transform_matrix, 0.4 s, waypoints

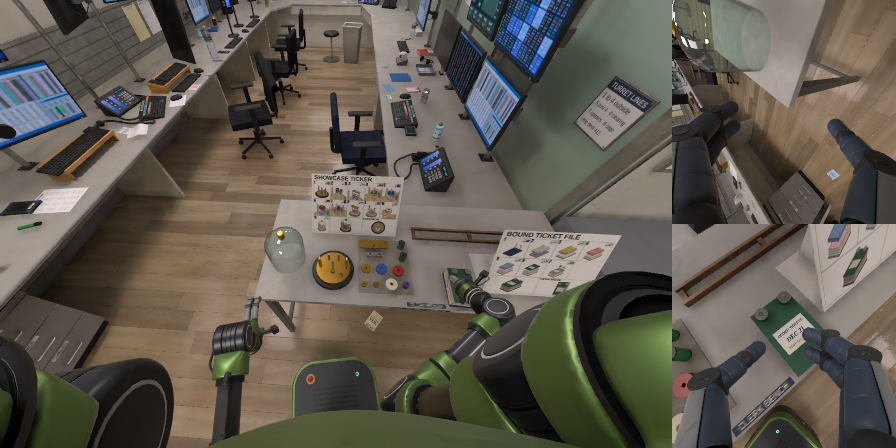R 368 -516 148, 45 -46 -77, -71 -70 0, 40, tips 0 -29 145, 12 28 146, -12 28 146. L 326 242 146, 70 7 -71, -71 -6 -70, 98, tips 0 58 145, 12 -57 146, -12 -57 147. Base. Camera 104 -7 959, 59 -5 -81, -9 -100 0
right matrix: 0.540 -0.711 0.451 0.368 -0.543 -0.704 -0.459 -0.516 0.643 0.003 -0.766 0.148; gripper: 0.040; thumb: 0.000 -0.029 0.145; index: 0.012 0.028 0.146; middle: -0.012 0.028 0.146
left matrix: 0.091 -0.711 0.697 0.326 -0.996 -0.062 0.067 0.242 -0.004 -0.700 -0.714 0.146; gripper: 0.098; thumb: 0.000 0.058 0.145; index: 0.012 -0.057 0.146; middle: -0.012 -0.057 0.147
base: 0.000 0.000 0.000

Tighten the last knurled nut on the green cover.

done
